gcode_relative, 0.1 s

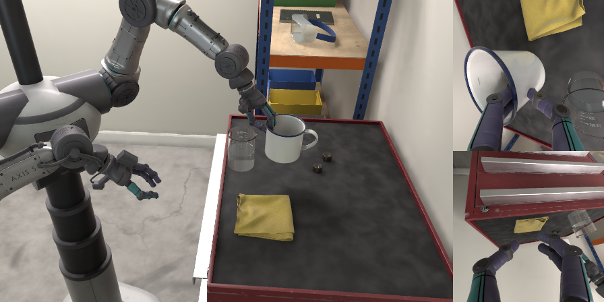R 365 69 1081, 31 66 -69, -83 54 14, 21, tips 0 -16 96, 8 16 97, -8 15 97. L 374 366 1099, 46 23 -86, -77 -38 -51, 0, tips 0 3 95, 8 -6 97, -8 -7 97. Camera 891 -208 1573, -62 54 -57, 65 76 1

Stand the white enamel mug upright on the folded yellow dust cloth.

T1 G91 G1 X0.0 Y0.0 Z0.0 A0.0 B0.0 C0.0 S20.7
T2 G91 G1 X10.9 Y-18.0 Z-3.4 A-0.3 B-0.3 C-2.7 S0.0
